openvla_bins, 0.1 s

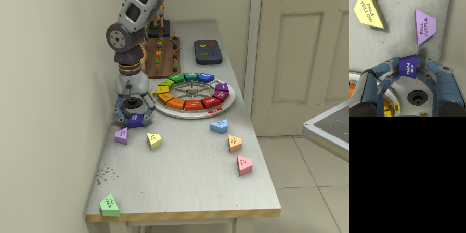R -113 3 991, 5 84 54, -100 3 4, 33, tips 19 -24 146, 18 25 146, -18 24 146, -18 -24 146. Base. Camera 550, -5 -84 -54

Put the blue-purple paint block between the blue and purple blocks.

128 125 126 128 128 128 38 128 128 128 128 128 128 128 128 128 128 128 128 128 128 128
